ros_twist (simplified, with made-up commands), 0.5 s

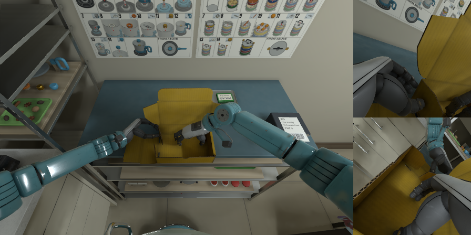R 457 -56 17, 7 0 -100, 5 100 1, 74, tips 15 2 125, 21 89 125, 4 94 126. L 502 84 36, 2 -92 -39, -100 -2 -1, 23, tips 15 -27 124, 21 -66 125, 4 -64 125. Base. Head 0 52. Camera 115 0 622, 62 0 -79, 0 -100 0

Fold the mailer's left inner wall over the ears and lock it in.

right_twist: {linear: {x: 0.000, y: 0.000, z: 0.000}, angular: {x: 0.00, y: 0.00, z: 0.00}}
right_gripper: {position: 0.079}
right_thumb: {thumb_x: 0.000, thumb_y: 0.000, thumb_z: 0.000}
right_index: {index_x: 0.000, index_y: 0.000, index_z: 0.000}
right_middle: {middle_x: 0.000, middle_y: 0.000, middle_z: 0.000}
left_twist: {linear: {x: -0.041, y: 0.105, z: 0.022}, angular: {x: 0.49, y: -0.09, z: -0.12}}
left_gripper: {position: 0.026}
left_thumb: {thumb_x: -0.002, thumb_y: 0.005, thumb_z: 0.000}
left_index: {index_x: 0.000, index_y: -0.003, index_z: -0.001}
left_middle: {middle_x: 0.000, middle_y: -0.006, middle_z: 0.001}
cmd_vel: {linear: {x: 0.000, y: 0.000}, angular: {z: 0.000}}
head: {pan: 0.00, tilt: 0.00}
